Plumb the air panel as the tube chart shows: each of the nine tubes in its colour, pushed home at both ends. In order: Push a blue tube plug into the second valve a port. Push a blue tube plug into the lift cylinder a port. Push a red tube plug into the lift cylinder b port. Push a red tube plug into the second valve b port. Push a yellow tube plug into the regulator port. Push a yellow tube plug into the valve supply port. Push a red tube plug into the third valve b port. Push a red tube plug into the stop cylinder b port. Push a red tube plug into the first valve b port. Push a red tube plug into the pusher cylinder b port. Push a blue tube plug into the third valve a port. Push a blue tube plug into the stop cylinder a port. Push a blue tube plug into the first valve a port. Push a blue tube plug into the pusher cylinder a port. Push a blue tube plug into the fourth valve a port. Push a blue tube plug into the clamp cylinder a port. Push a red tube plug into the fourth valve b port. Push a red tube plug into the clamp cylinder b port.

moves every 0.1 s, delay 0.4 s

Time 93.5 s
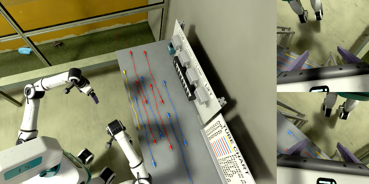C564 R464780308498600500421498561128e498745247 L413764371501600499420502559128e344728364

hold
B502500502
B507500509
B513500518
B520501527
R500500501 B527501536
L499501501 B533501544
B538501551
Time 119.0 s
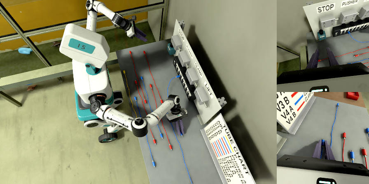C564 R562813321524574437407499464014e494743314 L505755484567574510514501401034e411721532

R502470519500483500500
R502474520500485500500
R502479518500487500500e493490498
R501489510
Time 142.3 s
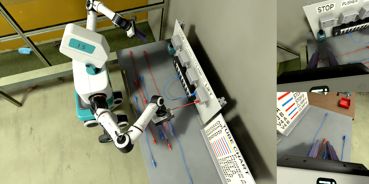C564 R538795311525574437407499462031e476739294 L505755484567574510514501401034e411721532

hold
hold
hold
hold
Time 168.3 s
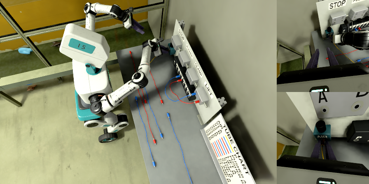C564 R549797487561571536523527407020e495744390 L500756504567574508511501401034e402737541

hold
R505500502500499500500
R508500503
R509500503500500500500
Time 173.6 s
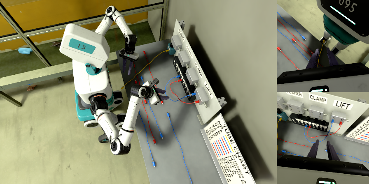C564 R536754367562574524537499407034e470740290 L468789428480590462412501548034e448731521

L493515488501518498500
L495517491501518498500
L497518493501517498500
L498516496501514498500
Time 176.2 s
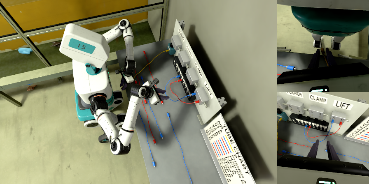C564 R536754367562574524537499407034e470740289 L458818414469593482452501588027e468740499

hold
hold
hold
hold
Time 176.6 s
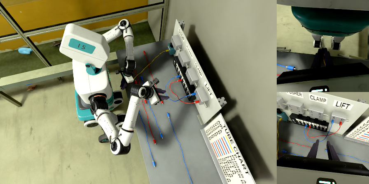C564 R536754367562574524537499407034e470740289 L458818414469593482452501588013e468741499

hold
L501496500500497500500
L502492500500493500500
L504486500499488501500
L507483501499484502500
L510483503499483502500
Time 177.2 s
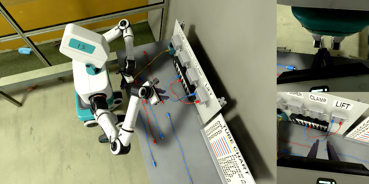C564 R536754367562574524537499407034e470740289 L458817414469593481451501587013e468740499

L513485504498482502500e487492516
L516488505498482502500
L518490506498482502500
L517492506498484501500
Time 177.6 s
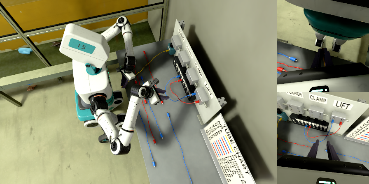C564 R536754367562574524537499407034e470740289 L461810415472592474433501574013e464737505

L515495505499487500500
L509498503500493500500
hold
hold
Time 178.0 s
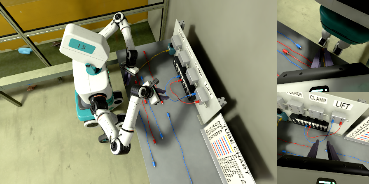C564 R536754367562574524537499407034e470741290 L469806418478591464415501553013e458736512

L500500500500500500500
L501499500500499500500
L504498502499496500500
L509497503499492501500
L516496506499487501500
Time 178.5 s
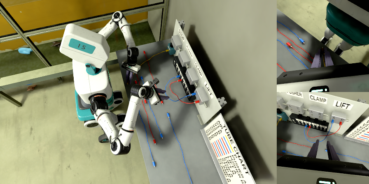C564 R536754367562574524537499407034e470740290 L471805419481591462412501548013e457735513

L521495508498484501500
L523495509498483500500e488496511
L524495509498482500500e488494510
L524494509498482500500
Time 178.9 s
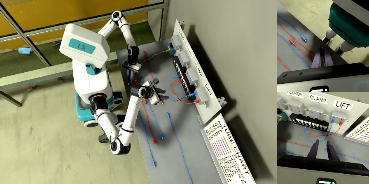C564 R536754367562574524537499407034e470740290 L474804420483590460408501539013e456735515

L523495509498482500500
R500501499 L524495509498482500500
R500501498500502500500 L524494509498482500500
R498504495500505500500 L523494509498482499500
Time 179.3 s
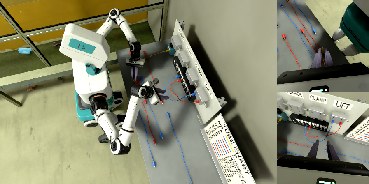C564 R536754367562574524537499407034e470740290 L484802424495588454401501513013e451734519

R496507491500508499500 L524494510498482499500
R495511486500513500500 L524495509498482499500e492492502
R494514482500516500500 L524495509498482499500e492490500
R492515480500518500500 L523494509498482499500e493490500
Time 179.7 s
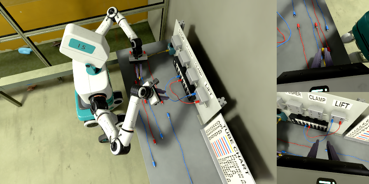C564 R535755366563574522534499406034e469741289 L496799429510587451402501482013e446733523

R491516480500519500500 L523494510498482498500e494490498
R492515480500518500500 L524494511498482498500e494489497
R492515480500518501500 L524494510498482498500
R492515479500519501500 L524494510498482498500
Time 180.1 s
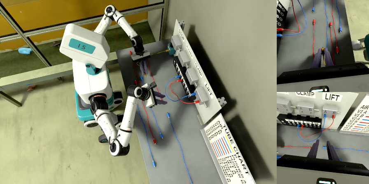C564 R532761358567574507511499401034e468742288 L506797434524585453410501456013e443729523

R491516479499519500500 L523495510499482498500
R491516480499518500500 L523495510499482498500
R491515480500518500500 L524495510498482498500
R491515480500519500500 L524495511498482498500
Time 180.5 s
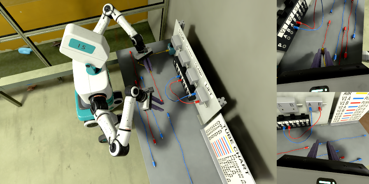C564 R528768349566574488483500401034e468742288 L516794439539583459426501433013e441724521

R491515480500519501500e503497503 L523495510499482498500
R491515480500518501500e501496502 L522495510499482498500e501481478
R491515479500518500500e500494502 L522495510499482498500e504486480
R491516480500519500500e499492502 L522495511500482497500e508494484
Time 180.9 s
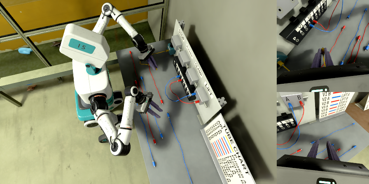C564 R524774341562574472459500409034e469743288 L525792443550581468445501417013e441720518

R491516481500519500500e501494503 L523498511500481497500e511500486
R491517481500518500500e502497503 L522500509499481497500e514502485
R491519481500518501500e502496504 L521503508500482498500
R491520482500518501500e502496503 L520505508500482497500
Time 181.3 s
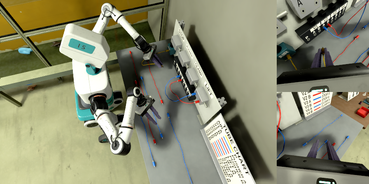C564 R520782331550574454432500427034e470740290 L536790449560578484473501404013e444713508

R492521484500518500500e504499503 L519508507500482497500e517507482
R493523486500518500500e508502505 L517511506500483497500
R494525489500516500500e509504505 L515513506500484498500
R496522493500512500500 L510509504500488498500
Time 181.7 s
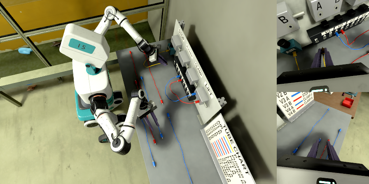C564 R516790323534574442414500449034e470739291 L545791453565576502501501400013e450713500

R498515497500507500500 L505507503501492498500
R499507500500503500500 L503504502501496496500e504502495
L501500500501499494500e501502501
L499499500501501495500
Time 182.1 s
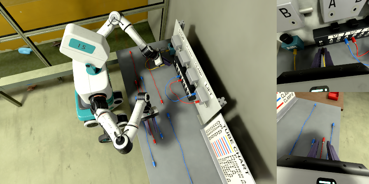C564 R513800318520574435404500471034e474740293 L552796455565574517524501403013e457717492

R500500500
L500500500
hold
L501500500
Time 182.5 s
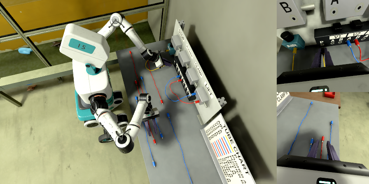C564 R513802318518574435404500473034e475740293 L552797456570569520527501404013e458717491

L504500500500500499500
L508500501501500498500e505507502
L511500503501500498500e507511504
L512499504e506510504
L512499503e505508502
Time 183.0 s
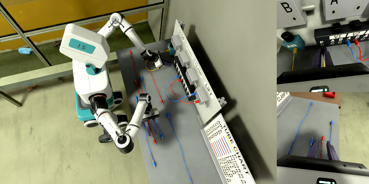C564 R513802318518574435404500473034e475740293 L553796456570569520527501404013e458717491

L512499503500500499500
L511499503
L507499502
L502499501
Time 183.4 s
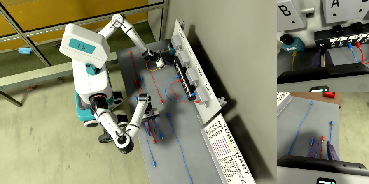C564 R513802318518574435404500473034e475740293 L556797457571568521527501404013e460721492

L498499500
L497499499
hold
hold
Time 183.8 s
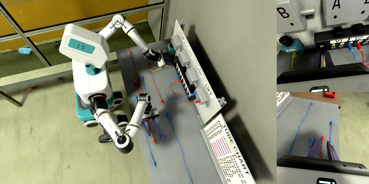C564 R512802318518574435404500473034e475740293 L558797457570568521527501404013e461722492

R501506495500501500503
R503512490500501500494
R504517485500501500500
R505518483500501500500
